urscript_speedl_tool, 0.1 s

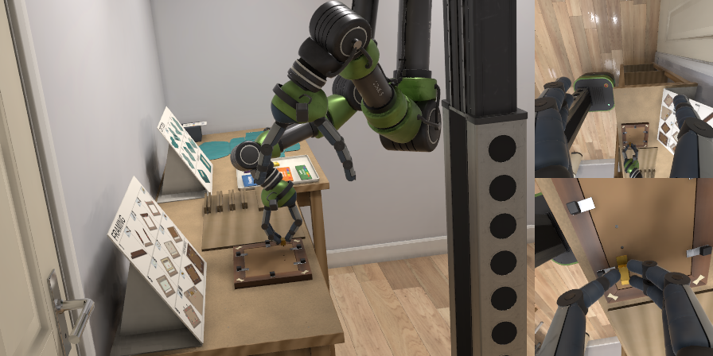R -28 645 1655, 0 100 0, -99 0 10, 9, tips 0 -13 145, 12 13 146, -12 13 146. L 29 310 1072, -2 100 -2, -100 -2 8, 126, tips 0 75 145, 12 -74 147, -12 -74 147. Base. Camera 1502, -3 28 96, 99 11 0

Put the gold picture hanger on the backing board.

speedl(in_tool([0.089, -0.004, 0.026, -0.07, 0.05, -0.18]), a=5) # right
rq_move(255) # right
set_thumb([0.000, 0.000, 0.000]) # right
set_index([0.000, 0.000, 0.000]) # right
set_middle([0.000, 0.000, 0.000]) # right
speedl(in_tool([0.003, 0.000, 0.002, 0.00, 0.00, 0.00]), a=5) # left
rq_move(0) # left
set_thumb([0.000, 0.000, 0.000]) # left
set_index([0.000, 0.000, 0.000]) # left
set_middle([0.000, 0.000, 0.000]) # left
set_base([0.000, 0.000, 0.00])
